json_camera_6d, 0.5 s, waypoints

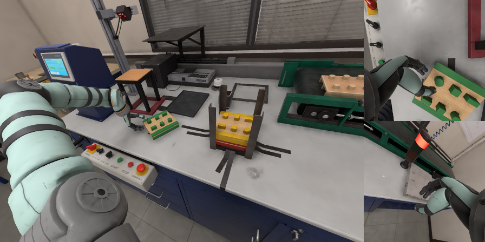R 637 185 -29, 15 75 64, 84 -44 31, 27, tips 12 20 104, 20 59 106, 6 59 106. L -199 11 737, 83 22 51, 46 -79 -41, 42, tips 13 -12 104, 20 -66 105, 6 -67 105. Base. Head 44 31. Camera 500, -15 -75 -64
{"right": {"position": [0.637, 0.185, -0.029], "rotation": [-0.516, -0.493, 0.700, 0.843, -0.438, 0.313], "gripper": 0.027, "thumb": [0.012, 0.020, 0.104], "index": [0.020, 0.059, 0.106], "middle": [0.006, 0.059, 0.106]}, "left": {"position": [-0.199, 0.011, 0.737], "rotation": [-0.314, -0.576, 0.755, 0.461, -0.788, -0.409], "gripper": 0.042, "thumb": [0.013, -0.012, 0.104], "index": [0.020, -0.066, 0.105], "middle": [0.006, -0.067, 0.105]}, "base": [0.000, 0.000, 0.000], "head": [0.774, 0.548]}

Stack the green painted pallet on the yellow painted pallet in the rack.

{"right": {"position": [0.637, 0.185, -0.029], "rotation": [-0.516, -0.494, 0.700, 0.843, -0.438, 0.313], "gripper": 0.026, "thumb": [0.013, 0.020, 0.104], "index": [0.020, 0.059, 0.105], "middle": [0.006, 0.059, 0.106]}, "left": {"position": [-0.175, 0.014, 0.748], "rotation": [-0.316, -0.575, 0.754, 0.461, -0.788, -0.408], "gripper": 0.043, "thumb": [0.013, -0.012, 0.104], "index": [0.020, -0.067, 0.105], "middle": [0.006, -0.067, 0.105]}, "base": [0.000, 0.000, 0.000], "head": [0.773, 0.548]}
